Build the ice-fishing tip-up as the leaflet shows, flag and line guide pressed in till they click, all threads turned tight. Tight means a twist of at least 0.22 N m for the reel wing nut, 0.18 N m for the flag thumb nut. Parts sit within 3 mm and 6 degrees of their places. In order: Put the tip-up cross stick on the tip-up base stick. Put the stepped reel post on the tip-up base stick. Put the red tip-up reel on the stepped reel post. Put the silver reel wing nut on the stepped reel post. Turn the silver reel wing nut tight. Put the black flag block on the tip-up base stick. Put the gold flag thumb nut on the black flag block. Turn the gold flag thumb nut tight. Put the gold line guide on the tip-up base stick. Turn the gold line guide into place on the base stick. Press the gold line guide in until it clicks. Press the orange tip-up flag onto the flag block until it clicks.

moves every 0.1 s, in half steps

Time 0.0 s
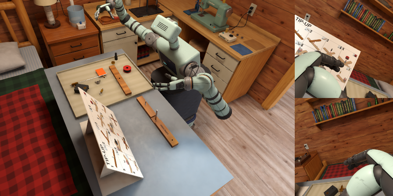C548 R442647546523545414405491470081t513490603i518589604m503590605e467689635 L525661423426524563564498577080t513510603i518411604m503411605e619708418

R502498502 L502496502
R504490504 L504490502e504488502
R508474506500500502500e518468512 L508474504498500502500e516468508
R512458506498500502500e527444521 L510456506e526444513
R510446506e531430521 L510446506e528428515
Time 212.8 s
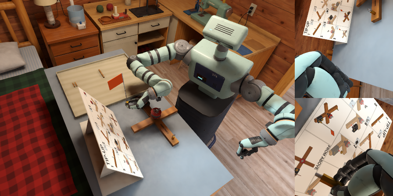C548 R488693410411539523474497403007t512525605i520544605m506546605e491683483 L606681336498594466600500494000t518463568i515460605m505463563e692671366

R528498483512486502500
R512498494t502513496i498492497m499496498
Rt502510497i498493497m499497498
hold
hold
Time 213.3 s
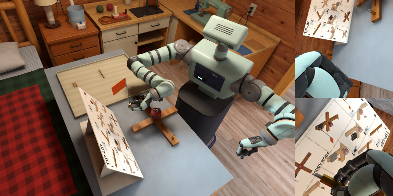C548 R490693408409537520478500402008t512525604i520544605m505547604e492682481 L606681336498594466600500494000t518463568i515460605m505463563e692671366

hold
hold
hold
hold
B497502495
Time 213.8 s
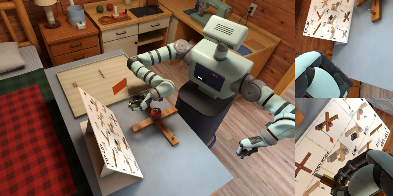C548 R490693408409537520478500402008t512525604i519544605m505546604e492682481 L606681336498594466600500494000t518463568i515460605m505463563e692671366

B488508482
R504494506 B477517464
B469524450
B464528443
B464528444
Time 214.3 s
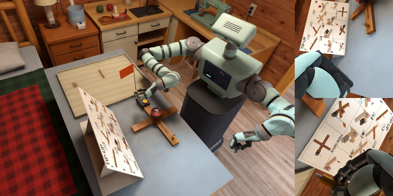C548 R498692434414537535462500407008t512525604i519544605m505547604e509682502 L601680343492594467597500477000t518463568i515460605m505463563e691671359

B469524451
B478517464
B489508482
hold
hold
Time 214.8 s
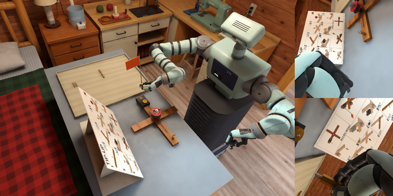C548 R503693446418537543454500411008t512525604i519544605m505546604e524682516 L597681346490594468595500468000t518463568i515460605m505463563e688671353

hold
hold
hold
hold
hold
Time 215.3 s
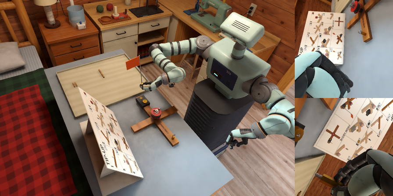C548 R504693446417537543454500411008t512525604i519544605m505547604e524682516 L598681347489594468595500468000t518463568i515460605m505463563e689671354

hold
hold
R504508504
R504524504
R504546504
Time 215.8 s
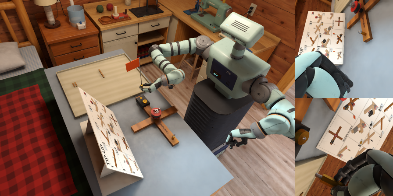C548 R504697446418537543454500411008t512525604i519544605m505546604e524684516 L598681347489594468595500468000t518463568i515460605m505463563e689671354

R504562506
R502550506
R502532504
R502516502t503511497m500497499
R502502502
